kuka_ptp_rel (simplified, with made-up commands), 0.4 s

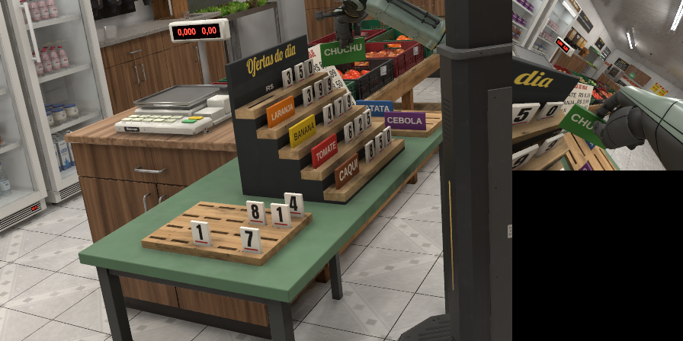R joints -71 -13 136 -58 -97 55, 362 234 1087, 38 -5 -92, 92 -10 38, 0, tips 25 70 139, 29 90 152, 7 41 110, -13 45 71. Torso joints 787. Base. Camera -1482 641 1391, 95 -6 -32, -10 -99 -13

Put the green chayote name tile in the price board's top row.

PTP_REL {A1 -8.54, A2 0.07, A3 0.82, A4 1.54, A5 1.22, A6 -2.34}
